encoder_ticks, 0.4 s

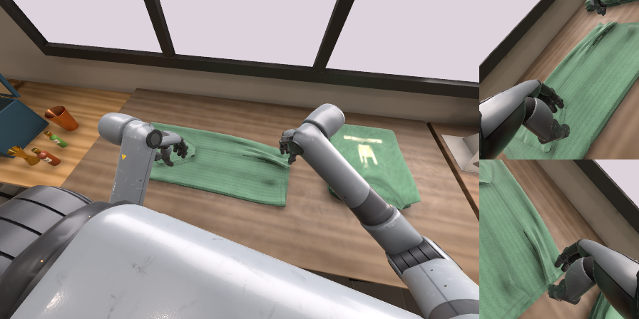R joints 31 27 -45 113 32 -91 33, 496 -22 93, -24 -11 -97, 84 47 -26, 38, tips 17 20 123, 26 74 125, 6 75 124, -15 75 121. L joints -22 13 13 144 28 -96 -11, 346 345 99, -16 2 -99, -97 18 16, 33, tips 17 -23 123, 26 -72 125, 6 -73 124, -15 -75 121. Torso joints 674. Base. Head 20 58. Camera 114 24 614, 50 18 -85, 34 -94 0
2400,2359,1533,3336,2416,1018,2427,38,17,20,123,26,74,125,6,75,124,-15,75,121,1793,2196,2199,3683,2364,953,1927,33,17,-23,123,26,-72,125,6,-73,124,-15,-75,121,674,0,0,2048,2274,2707

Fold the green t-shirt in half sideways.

2411,2380,1540,3326,2470,1082,2306,39,17,19,123,26,75,125,6,75,125,-15,75,121,1836,2197,2091,3680,2366,958,1869,40,17,-19,123,26,-75,125,6,-75,124,-15,-76,121,674,0,0,2048,2273,2707
